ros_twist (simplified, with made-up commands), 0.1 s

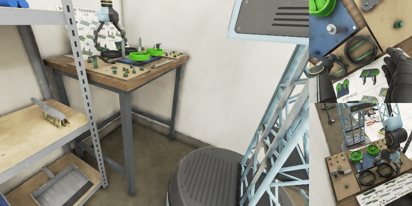R 810 -104 892, 0 0 -100, 66 75 0, 142, tips 0 -84 176, 30 81 178, 0 82 178, -30 81 178. Base. Camera 146 586 1012, 40 -78 -49, -88 -48 3

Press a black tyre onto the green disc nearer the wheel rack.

twist: {linear: {x: 0.000, y: 0.000, z: 0.000}, angular: {x: 0.00, y: 0.00, z: 0.00}}
gripper: {position: 0.141}
thumb: {thumb_x: 0.000, thumb_y: 0.000, thumb_z: 0.000}
index: {index_x: 0.000, index_y: 0.000, index_z: 0.000}
middle: {middle_x: 0.000, middle_y: 0.000, middle_z: 0.000}
ring: {ring_x: 0.000, ring_y: 0.000, ring_z: 0.000}
cmd_vel: {linear: {x: 0.000, y: 0.000}, angular: {z: 0.00}}
